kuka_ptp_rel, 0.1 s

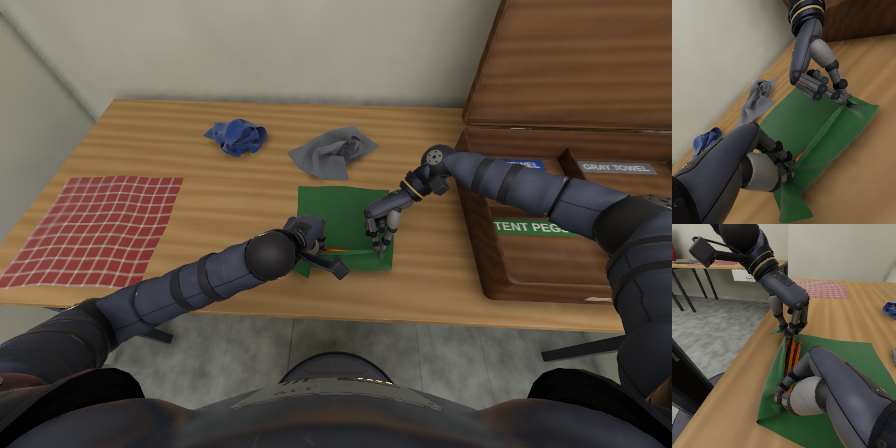R joints 63 39 -87 83 122 -69 -42, 413 -98 57, -59 5 -81, 11 99 -2, 0, tips 13 39 125, 17 49 125, 6 45 63, -10 43 56, -22 42 51. L joints 27 32 -63 129 7 -84 54, 402 47 60, 5 -2 -100, -95 30 -6, 0, tips 15 -39 125, 25 -50 126, 6 -50 126, -10 -42 56, -22 -42 51. Torso joints 724. Base. Head 0 58. Camera 119 0 621, 53 0 -85, 0 -100 0

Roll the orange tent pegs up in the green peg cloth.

R: PTP_REL {A1 -0.05, A2 -0.50, A3 0.09, A4 -0.99, A5 0.40, A6 -0.61, A7 -0.21}
L: PTP_REL {A1 1.29, A2 -0.99, A3 0.77, A4 -1.50, A5 3.15, A6 -1.65, A7 -1.05}
L: GRIP(0.4)
